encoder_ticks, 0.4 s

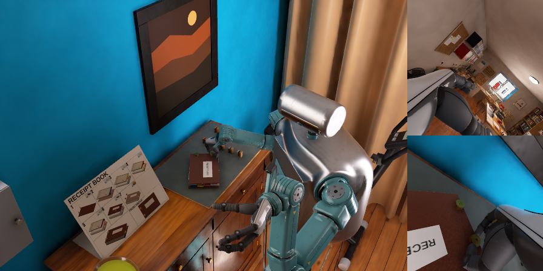R joints -21 26 30 123 4 -91 55, 265 -534 42, 0 0 -100, 35 -94 0, 10, tips 17 30 106, 18 65 108, 6 45 62. L joints 65 32 1 128 -1 -105 102, 465 408 611, 99 -11 0, -11 -99 0, 96, tips 15 12 123, 21 -106 124, 4 -106 125. Torso joints 514. Base. Camera 621 1024 1339, -16 -79 -59, -97 22 -3
1810,2348,2388,3451,2089,1011,2679,10,17,30,106,18,65,108,6,45,62,2786,2408,2063,3503,2037,849,3210,96,15,12,123,21,-106,124,4,-106,125,514,0,0,2048

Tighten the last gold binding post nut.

1579,2493,2508,3379,2557,1385,2198,14,17,27,106,18,67,108,6,44,67,2786,2408,2062,3502,2036,850,3210,96,15,12,123,21,-106,124,4,-106,125,514,0,0,2048
